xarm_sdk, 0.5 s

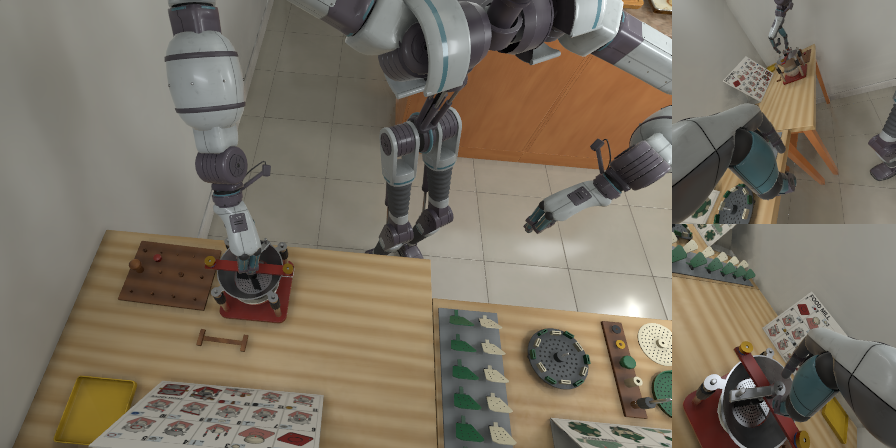R 193 -710 215, 2 -16 -99, 100 -8 3, 19, tips 21 31 153, 23 85 155, 9 56 90. L 414 23 225, -2 -2 -100, 2 100 -2, 23, tips 21 -28 153, 22 -88 154, 9 -54 93. Base. Camera 646 -708 1113, -44 23 -87, 42 91 3
right.set_servo_cartesian([192.5, -709.6, 214.6, 178.1, 9.2, 85.4])
right.set_gripper_position(138)
right.move_thumb(20.9, 30.7, 153.1)
right.move_index(22.9, 85.3, 154.9)
right.move_middle(8.8, 55.6, 89.8)
left.set_servo_cartesian([414.3, 22.7, 225.4, -179.0, -1.4, 178.8])
left.set_gripper_position(165)
left.move_thumb(21.5, -27.9, 153.0)
left.move_index(22.1, -88.5, 154.2)
left.move_middle(8.6, -54.3, 92.9)
base.move(0.0, 0.0, 0.0)

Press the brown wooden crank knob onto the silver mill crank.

right.set_servo_cartesian([192.3, -709.1, 254.0, 178.1, 9.2, 85.4])
right.set_gripper_position(132)
right.move_thumb(21.0, 30.8, 153.2)
right.move_index(22.5, 85.3, 154.2)
right.move_middle(8.2, 54.3, 92.8)
left.set_servo_cartesian([414.1, 23.4, 225.5, -179.0, -1.3, 178.8])
left.set_gripper_position(166)
left.move_thumb(21.3, -27.6, 153.1)
left.move_index(21.8, -88.5, 154.2)
left.move_middle(8.5, -54.2, 92.6)
base.move(0.0, 0.1, 0.0)
